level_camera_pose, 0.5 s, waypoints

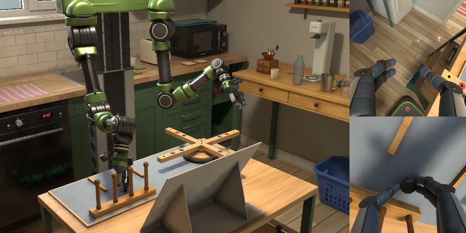R -197 809 1459, 3 99 16, 21 -16 96, 28, tips 0 -23 145, 12 21 146, -12 23 146. L 341 686 2065, 55 82 -17, -30 0 -95, 49, tips 0 34 145, 12 -33 147, -12 -32 146. Base. Camera 847, 0 34 94, 100 0 0
R451702615503599516521484596028t500500500i500500500m500500500 L585671766555582483470500405049t500500500i500500500m500500500 B500500500

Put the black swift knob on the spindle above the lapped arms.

R451694615503599516521484596012t500514495i500488496m500487496
